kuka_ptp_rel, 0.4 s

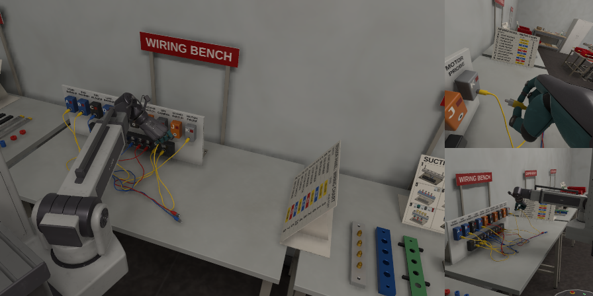R joints -32 97 50 -44 -97 123, 595 166 224, 42 0 -91, 2 -100 1, 0, tips 19 36 104, 21 58 104, 7 32 70, -8 28 64, -17 31 57. Torso joints 680. Base. Camera -261 -678 1047, 68 44 -58, 58 -81 6

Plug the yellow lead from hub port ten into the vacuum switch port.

PTP_REL {A1 -8.00, A2 -2.67, A3 12.4, A4 0.26, A5 2.51, A6 1.06}
